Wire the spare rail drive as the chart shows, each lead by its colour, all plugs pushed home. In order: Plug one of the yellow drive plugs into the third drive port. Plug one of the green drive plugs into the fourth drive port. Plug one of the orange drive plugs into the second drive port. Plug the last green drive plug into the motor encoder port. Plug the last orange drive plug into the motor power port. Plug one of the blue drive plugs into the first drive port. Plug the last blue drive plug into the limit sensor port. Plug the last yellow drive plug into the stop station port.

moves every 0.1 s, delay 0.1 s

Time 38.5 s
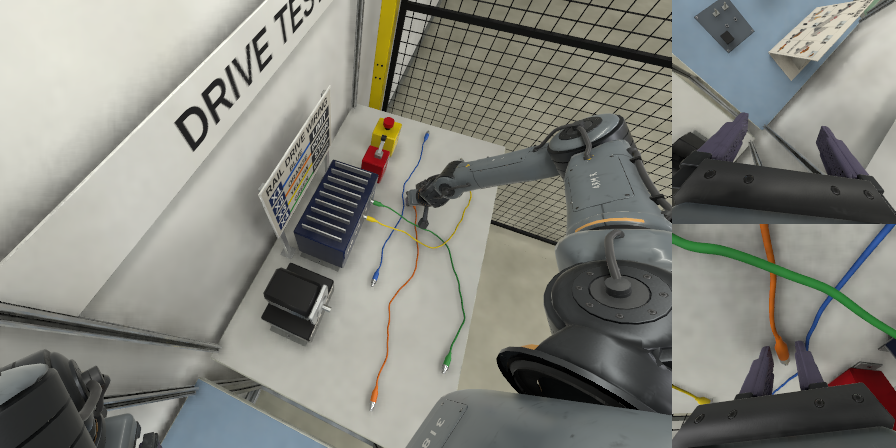C563 R569721385498591542400500494032e604594331 L433606223475589461408466482094e431503191 E454563

R500500500
hold
hold
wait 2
R498495498500496500500
R496488495500491500500
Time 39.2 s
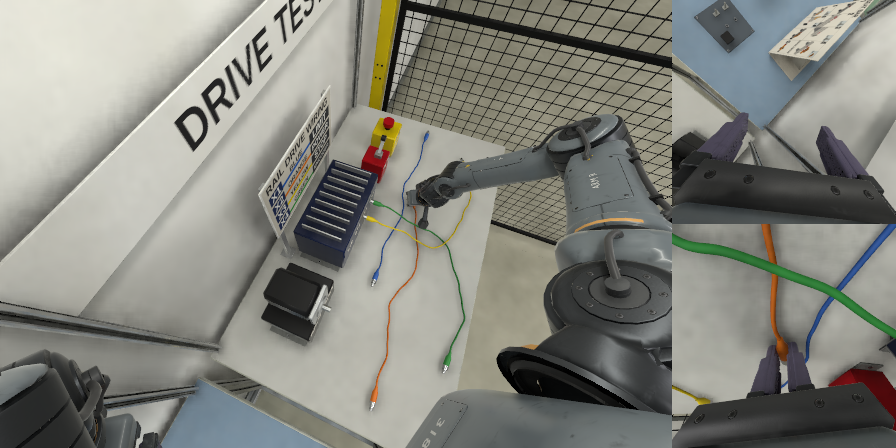C563 R569721385498591542400500494015e604594331 L433606223475589461408466482094e431503191 E454563

R492480490500486500500
R486474483500481500500
R478472472500478500500
R472473462500476501500
R468480454500476501500
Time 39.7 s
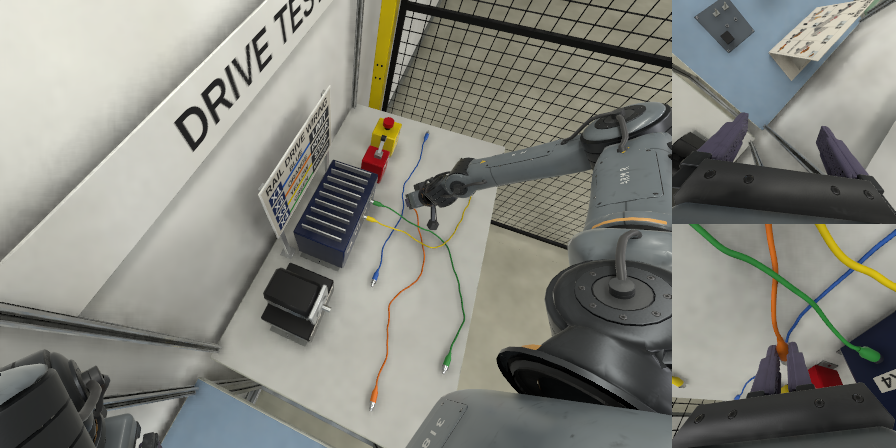C563 R562709377486591540406501465015e612585328 L434606223475589461408466482094e431503191 E454563

R466487451499476500500
R464494449499476500500
R463499450500476500500
R464505459500476500500
R465509471499477500500
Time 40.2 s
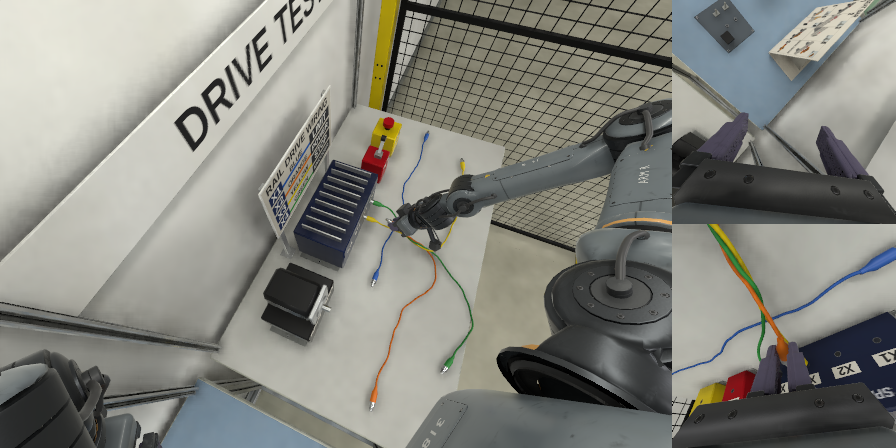C563 R543703350469591529432501426015e616582326 L434606223475589461408466482094e431503191 E454563

R468512488499481500500
R473513501500485500500e479513511
R481509505500490500500
R489504504500496500500
R496502502
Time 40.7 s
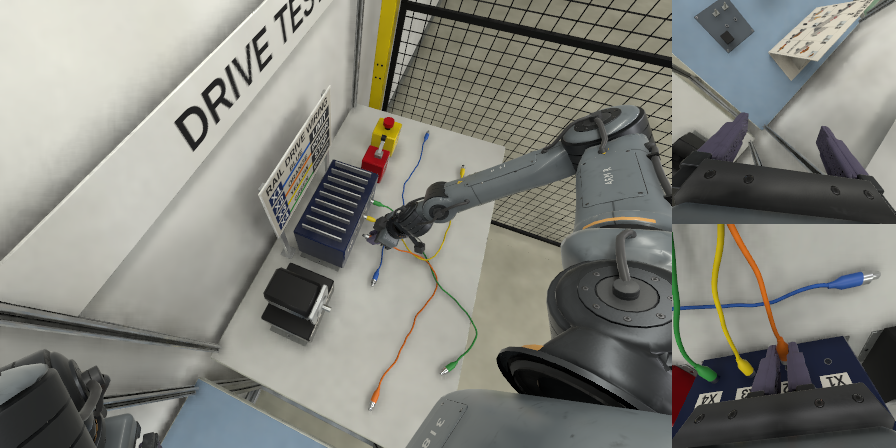C563 R527709344461591517460500408015e606590331 L433606223475589461408466482094e431503191 E454563

R499500501
hold
hold
hold
R498500501500500501500
R496500503
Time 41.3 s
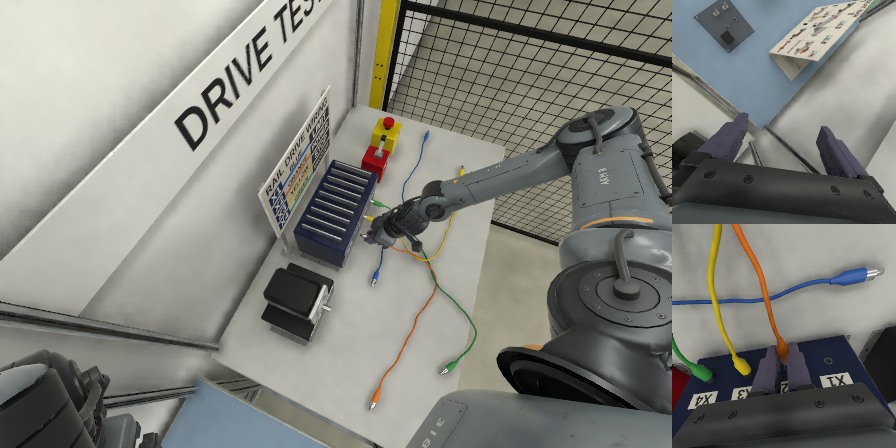C563 R526709344461591517461500408015e605590331 L433606223475589461408466482094e431503191 E454563

R495500503
R494500503
R494500502
R495500502
R495500502
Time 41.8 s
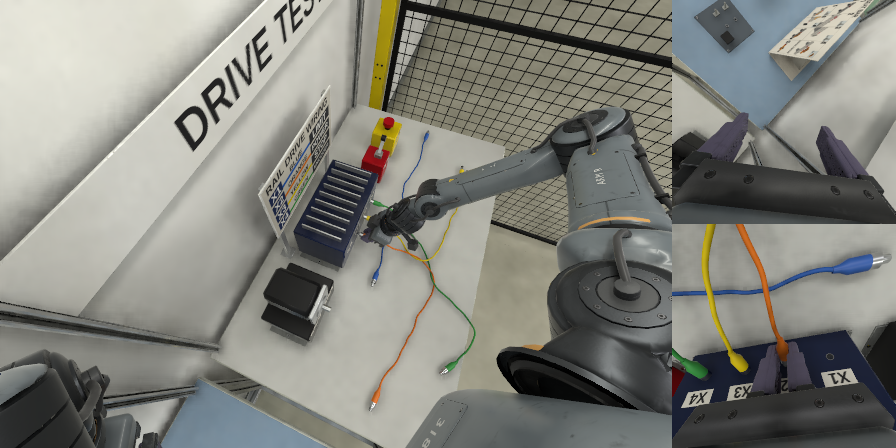C563 R523709346461590517461500408015e604591332 L434606223475589461408466482094e431503191 E454563

R494499502
R493499503
R491500503
R491500504
R489499504
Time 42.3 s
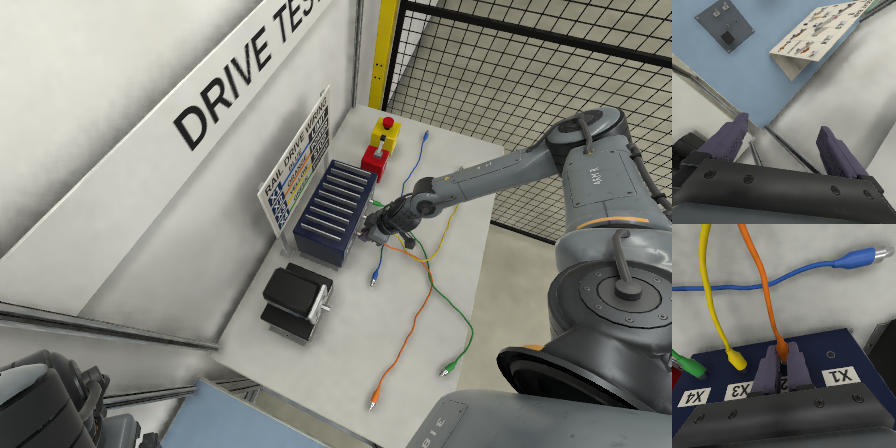C563 R522709346462591516461500408015e602592332 L434606223476589461407466482094e431503191 E454563

R488499505
R486499506
R487499505
R485499506
R497499501500500500500
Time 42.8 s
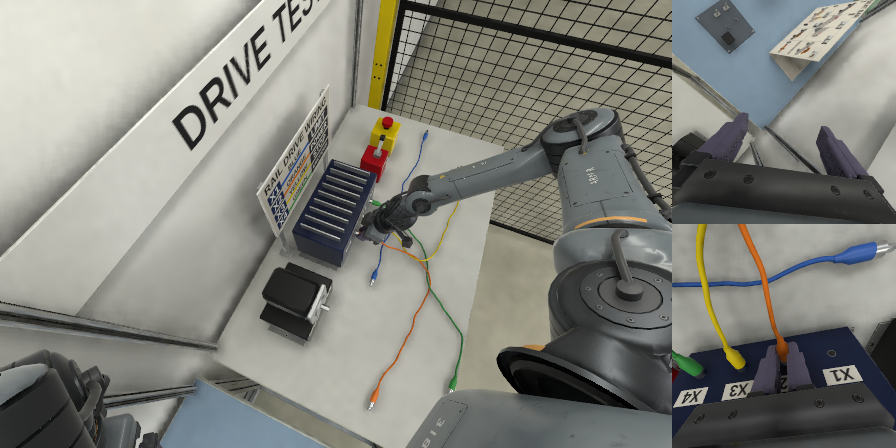C563 R520709347463592516461500408015e600592333 L434606223476589461407467482094e430502191 E454563

R496499501501500502500
R496499501
hold
hold
hold
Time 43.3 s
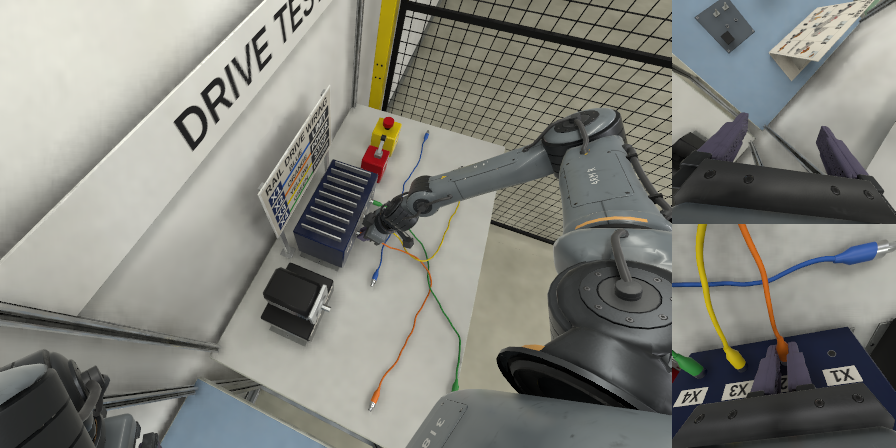C563 R521709347463591516461500408015e601592333 L434606223475589461408466482094e431503191 E454563

R499499500501500503500
R501499499
R502499499
hold
hold
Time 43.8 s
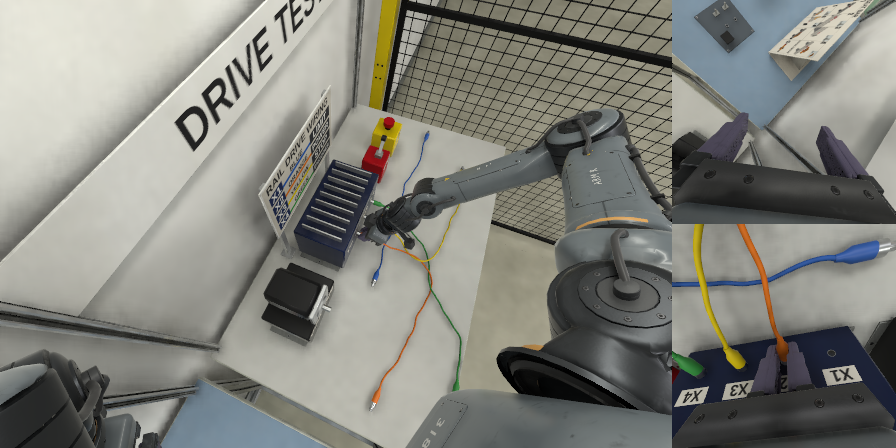C563 R521709347461590517461500408015e602592332 L433606223475589461408466482094e431503191 E454563

R501499499500500500517
hold
R500499500
hold
R499499500
R500499500
R503496499
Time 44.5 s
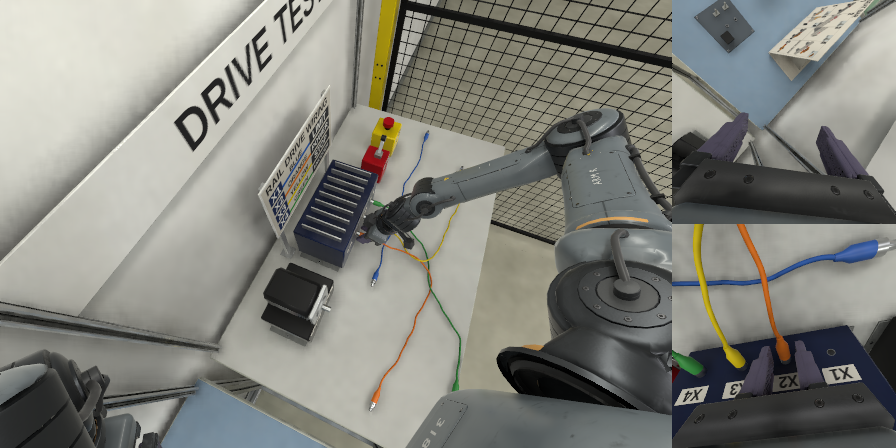C563 R521709347461590517461500408032e602592332 L433606223475589461408466482094e431503191 E454563

R508491496
R514486487500496500500
R520485476500491500500
R524491461500484500500
R526497448500478500500
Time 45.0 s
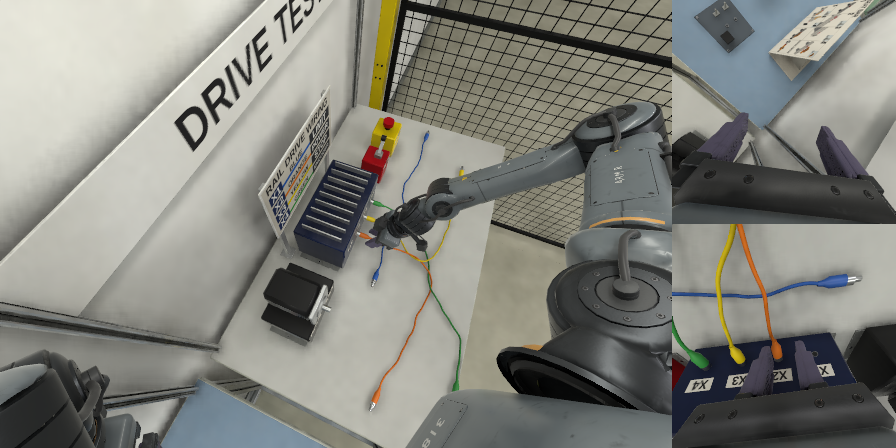C563 R528703339459590513470500405032e609587329 L433606223475589461408466482094e431503191 E454563

R528500441499474500500
R531502439499471500500
R532502439500471500500
R533501438500471500500
R534501438500471500500
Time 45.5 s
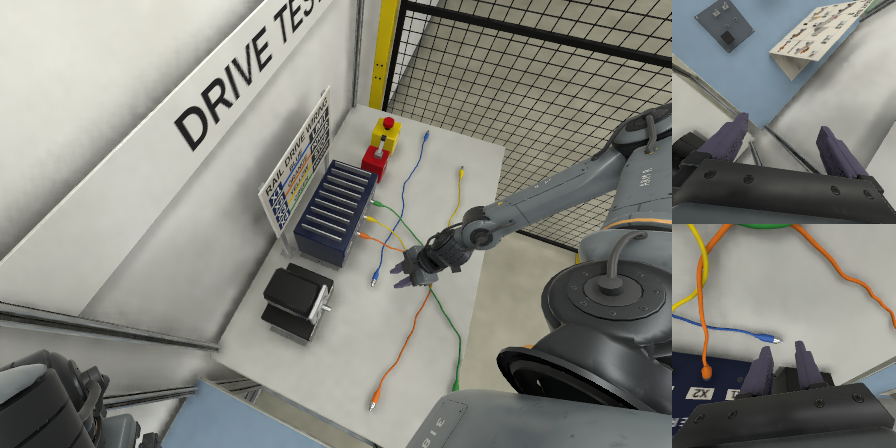C563 R544703305459591491522500402032e619581323 L433606223475589461408466482094e431503191 E454563

R534502440500471500500
R535502440500471500500
R534501439500471500500
R534501439499471500500
R534502441499471500500
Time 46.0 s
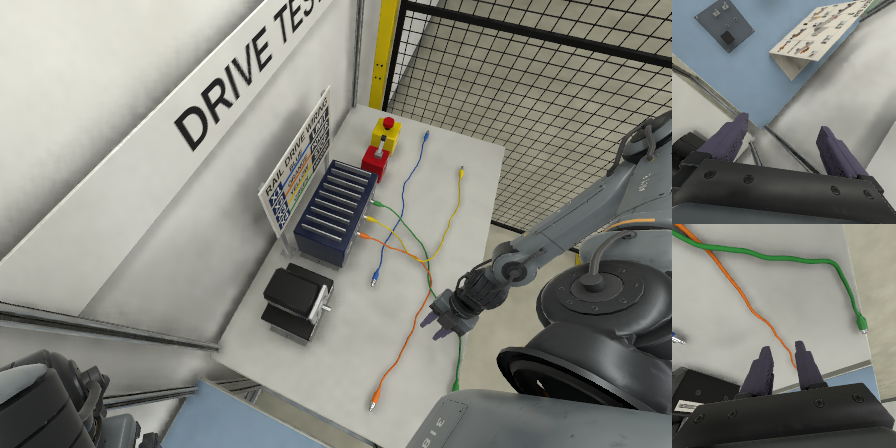C563 R563704271470591470570500429032e622580321 L434606223475589461408466482094e431503191 E454563

R533501443500472500500
R530501448500474500500
R523501461500481500500
R515500476500488499500
R508500489500494499500
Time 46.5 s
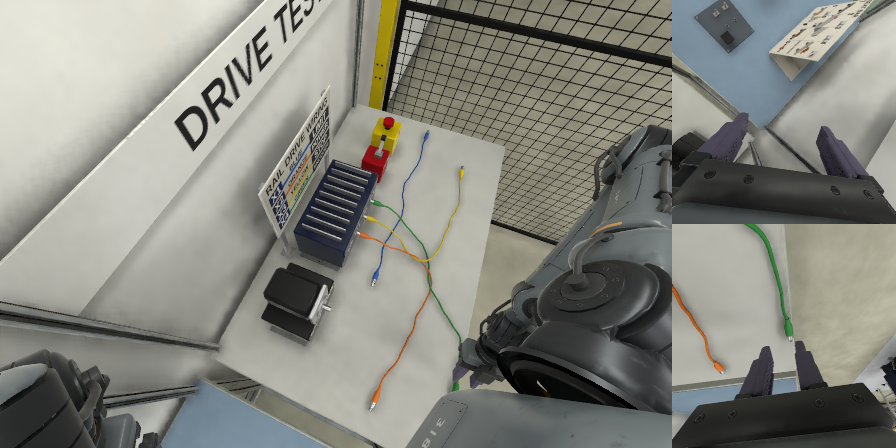C563 R579704244486590460594500467032e620589321 L433606223475589461408466482094e431503191 E454563

R502500497500498500500
R500500500
hold
R500501500
R499507498500501500500e494508503
R497515495500503500500
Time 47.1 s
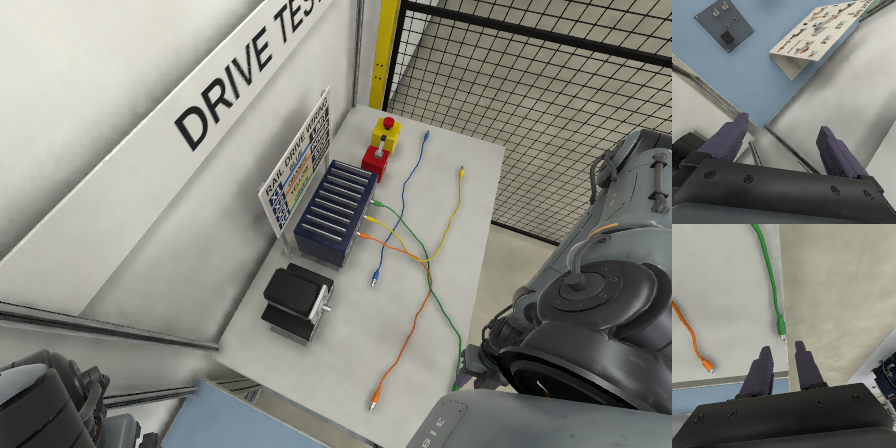C563 R580705242487591459595500470032e620591320 L434606223475589461408466482094e431503191 E454563

R495523493500504500500
R496527491500505500500
R497524494
R498518497500502500500
R499513499
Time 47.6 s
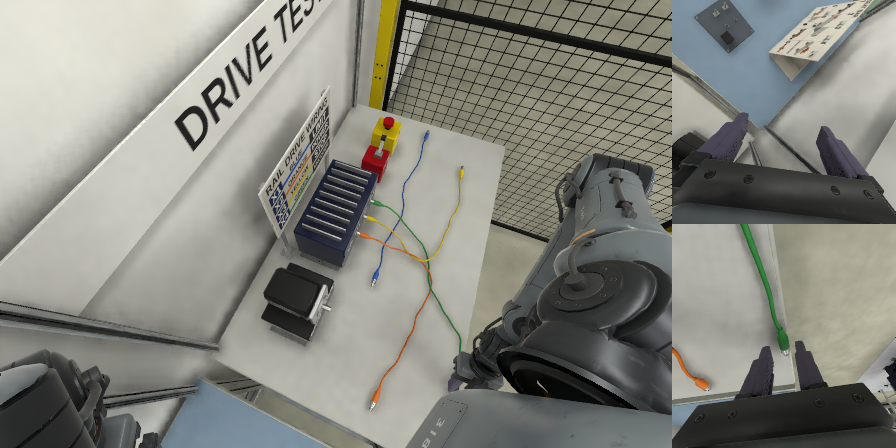C563 R578717239485590460593500464032e614604320 L433606223475589461408466482094e431503191 E454563

R501509500501500500468
R501505500
R501502500500500500500
R500501500
hold
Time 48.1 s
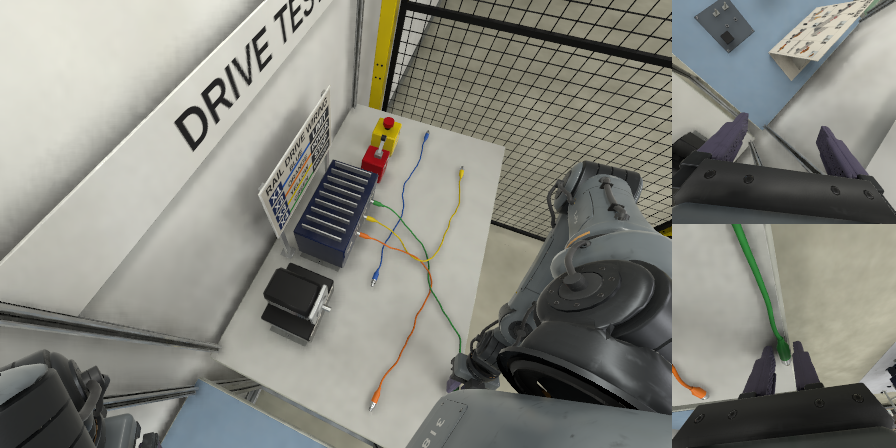C563 R578721239484591461593500463019e612607319 L433606223475589461408466482094e431503191 E454563

hold
hold
hold
R498494502500504500500
R494487504500510500500
R486478510500518500500
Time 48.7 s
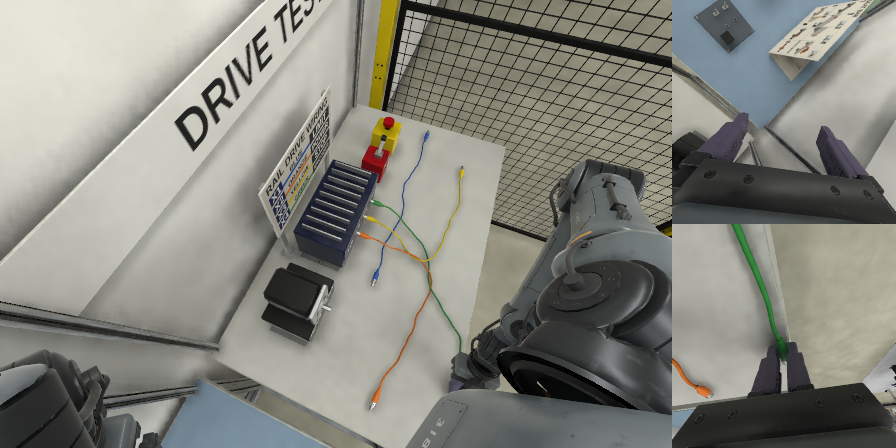C563 R577719239483591462591500459014e613606319 L433606223475589461408466482094e431503191 E454563

R476471516500524500500
R465470525500527500500
R455473532500529500500
R448481537500529501500
R445490539500529501500
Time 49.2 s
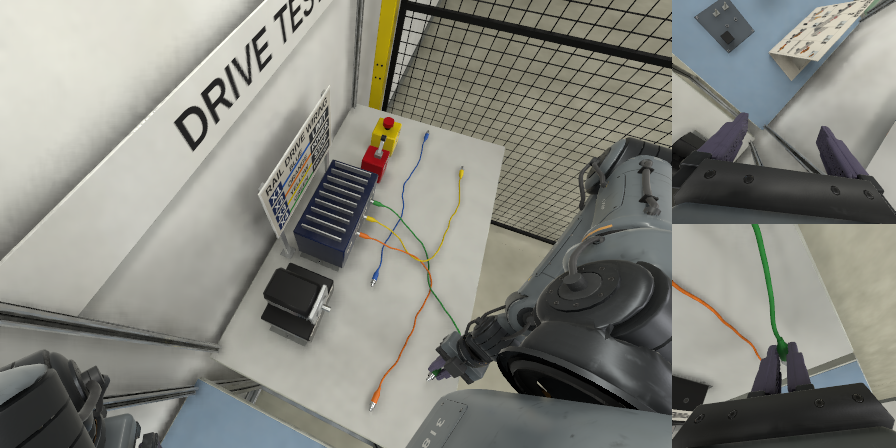C563 R559704252467591474561500421014e618595320 L434606223475589461408466482094e431503191 E454563

R444496541500529500500e485509509
R444498541500529500500e480514510
R445500542501529500500e478517509
R447501541500529500500e474519508
R448504538500529500500
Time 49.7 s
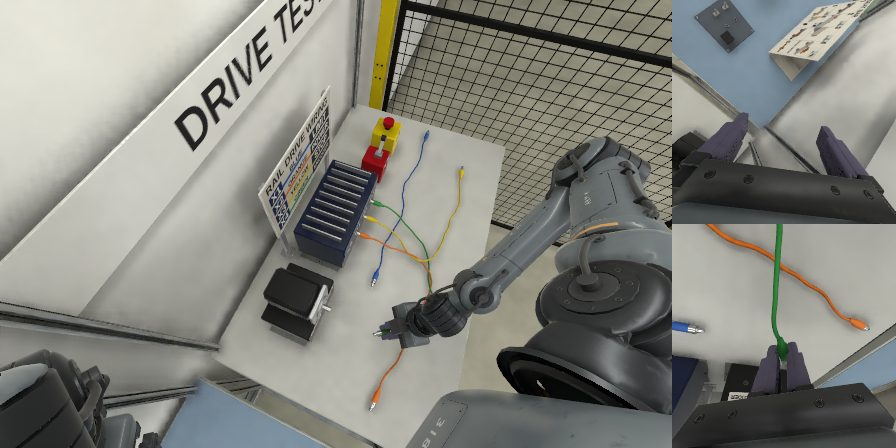C563 R529703275458591496509500400014e610600325 L434606223475589461408466482094e431503191 E454563

R451508535500529500500
R459511527500526500500
R468513520500521500500
R479509512500513500500
R489505506500505500500
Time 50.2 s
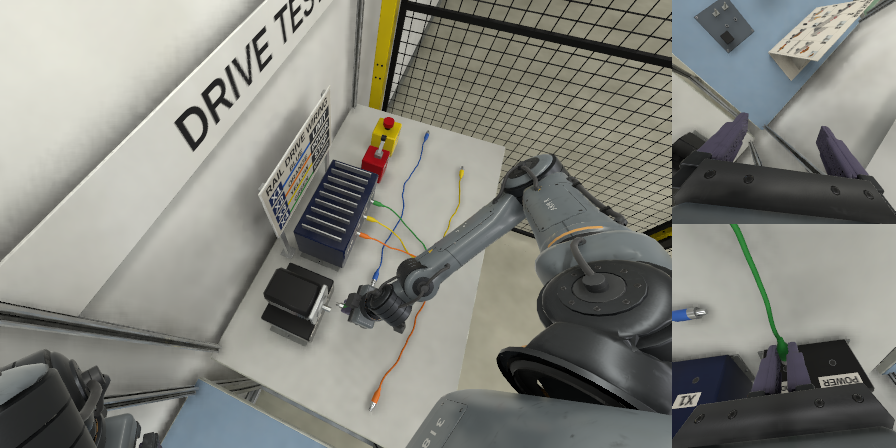C563 R506708291461591516463500407014e594613327 L433606223475589461408466482094e431503191 E454563

R496502503
R499500501500501500500
hold
hold
hold
R498500501500499500500
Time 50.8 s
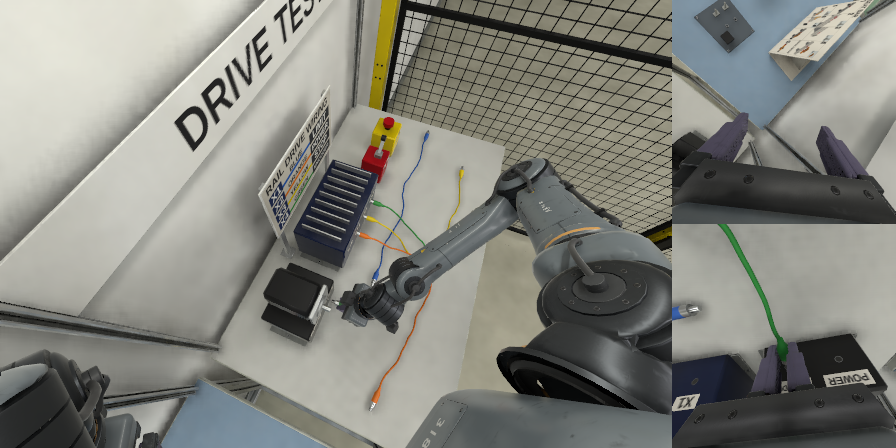C563 R504709292461591517460500408014e591615327 L433606223475589461408466482094e431503191 E454563

R496501502
R495501502
R494500502e493500503
R494500502
R495499503
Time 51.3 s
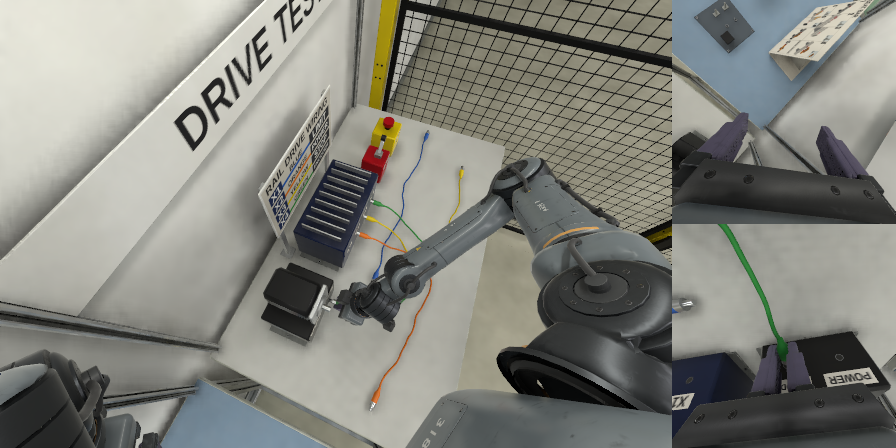C563 R501709293461591517461500408014e589615327 L434606223475589461408466482094e431502191 E454563

R496500501
R494500502
R493500502
R492500503
R491500503
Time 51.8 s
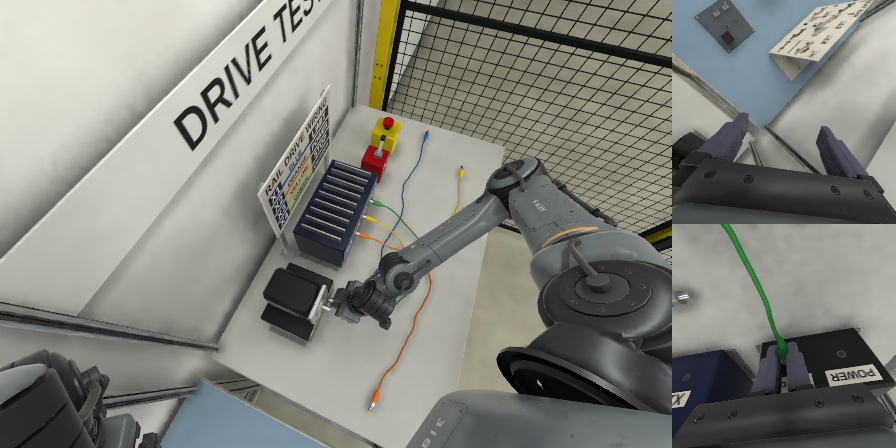C563 R500709294462591517461500408014e587616328 L434606223475589461408466482094e431503191 E454563

R489500504
R488500504
R488500505
R487500505
R485500506
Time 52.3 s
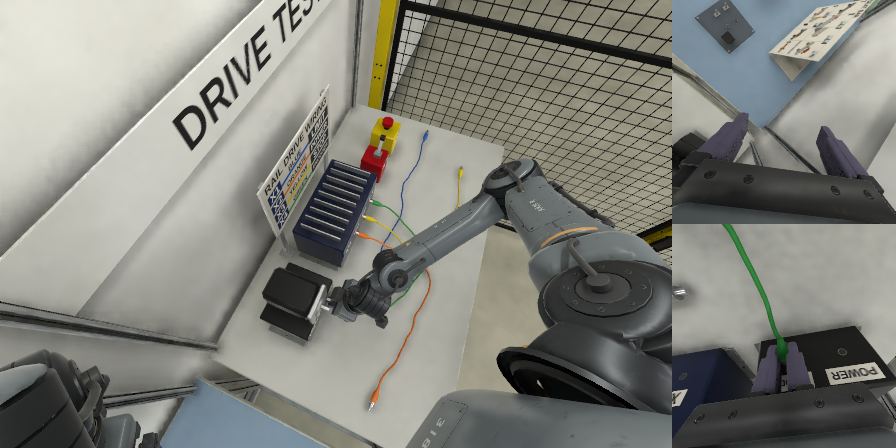C563 R498709295463591516461500408014e586617328 L434606223476589461407467482094e430502191 E454563

R497499501500500501500
hold
R497499501501500502500
R496499501
hold
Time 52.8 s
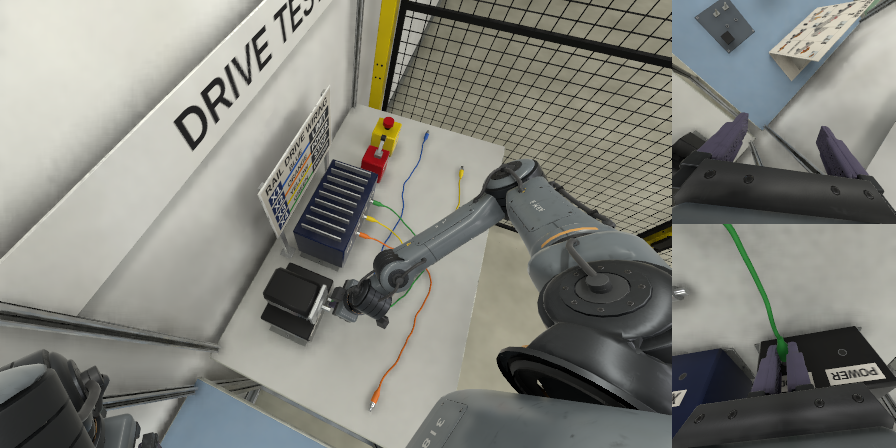C563 R499709295463591516461500408014e586617328 L434606223475589461407466482094e431502191 E454563

hold
R499499500
R502499499
hold
R502499498500500501500
hold
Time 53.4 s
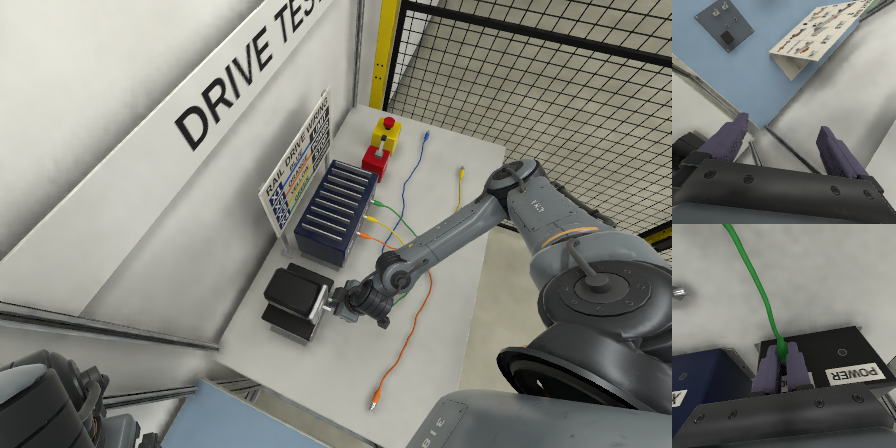C563 R499709295462591517461500408014e587617327 L433606223475589461408466482094e431503191 E454563

hold
R502499499500500500518
R501499499
hold
R500499499
R499499500
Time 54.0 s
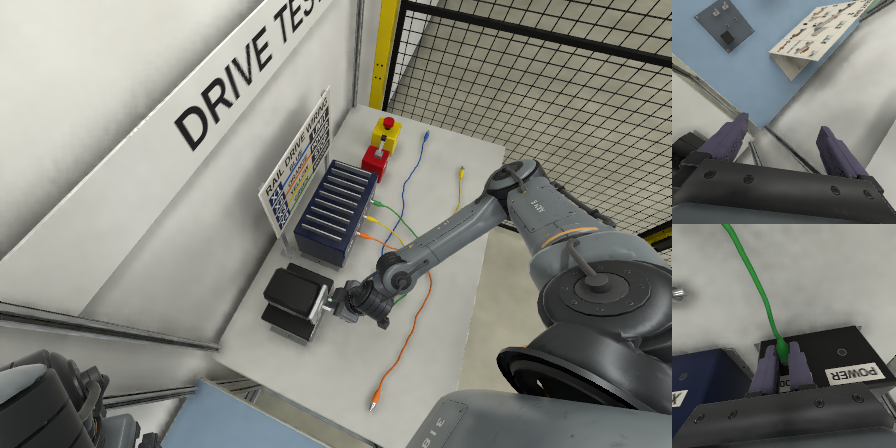C563 R499709294461591517461500408025e587617327 L433606223475589461408466482094e431503191 E454563

R499499501
R503496500
R508491497500499500500
R514487492500496500500
R518485487500492500500
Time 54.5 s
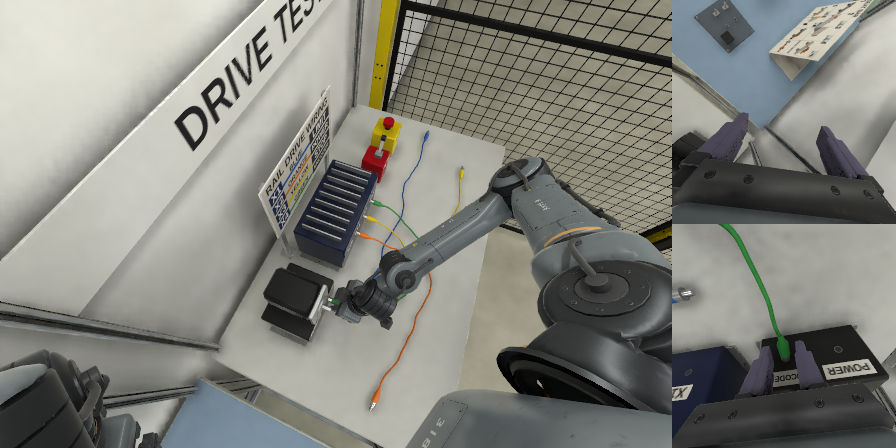C563 R501706293461591516462500407032e589615328 L433606223475589461408466482094e431503191 E454563

R519489480500485500500
R519495474500478500500
R518499469500473500500
R516500466500471500500e505494501
R515501462500471500500e499498502
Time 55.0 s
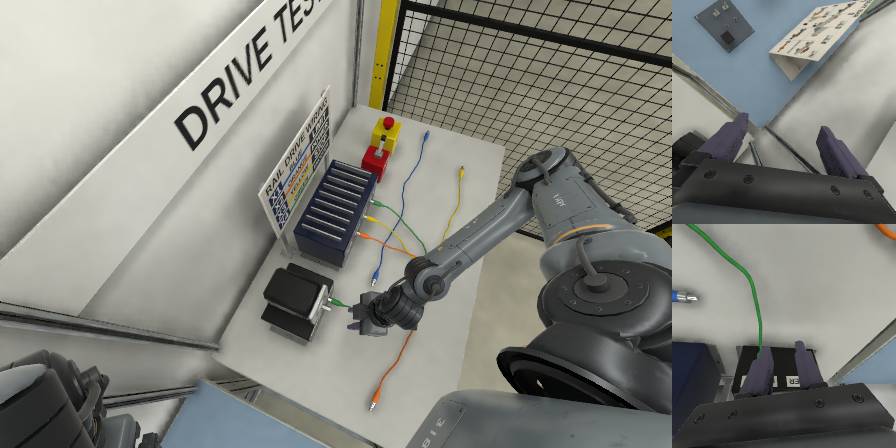C563 R511702280458591501500500400032e597609328 L434606223475589461408466482094e431503191 E454563

R514502460500471501500
R514502458500470500500
R514502457499470500500
R514502459499471500500
R516502459500471500500
